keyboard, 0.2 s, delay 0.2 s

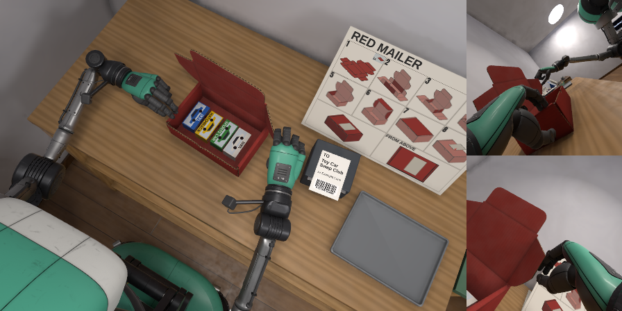R 127 809 343, 17 55 81, 12 -83 54, 3, tips 15 38 124, 24 56 126, 6 56 125, -10 40 66, -22 39 60. L -166 897 449, 64 68 -35, -59 73 34, 44, tips 15 -17 124, 23 -77 125, 6 -76 125, -10 -40 66, -22 -39 59. Base. Camera 960, 1 94 34, 100 -2 0

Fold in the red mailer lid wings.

R> a20 f1 w3 index 0 -1 -1 L> x15
